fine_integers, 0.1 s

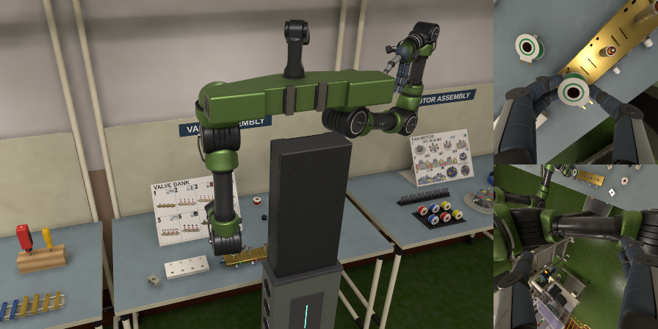R 163 -448 1665, -18 50 -85, 36 -77 -53, 126, tips 0 -75 146, 12 74 147, -12 74 147. L 322 119 898, 14 -11 -98, -76 -64 -4, 35, tips 0 25 145, 12 -27 146, -12 -27 147. Base. Camera -1059 483 2111, 84 -26 -48, -30 -95 0
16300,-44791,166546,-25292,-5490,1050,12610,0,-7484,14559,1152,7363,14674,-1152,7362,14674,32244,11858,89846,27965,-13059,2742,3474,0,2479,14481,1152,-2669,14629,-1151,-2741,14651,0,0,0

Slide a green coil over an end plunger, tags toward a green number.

16358,-44869,166518,-25286,-5490,1048,12610,0,-7483,14560,1151,7360,14675,-1151,7360,14675,32420,11682,89589,28371,-13260,1312,1991,0,979,14080,1151,-1169,14229,-1152,-1140,14251,-14,-9,-6
